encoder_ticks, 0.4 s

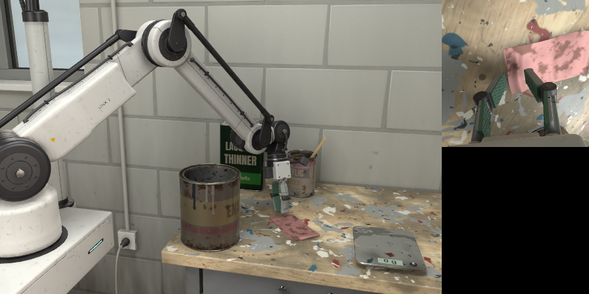R joints -52 58 134 -15 94 16, 546 557 929, 15 -21 -97, 56 -79 26, 31. Torso joints 442. Base. Camera 669 -726 1501, -24 93 -27, 97 25 0
1458,2705,3572,1883,3119,2232,31,442,0,0,2048

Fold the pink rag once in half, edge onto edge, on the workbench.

1488,2620,3515,1960,3092,2207,77,442,0,0,2048
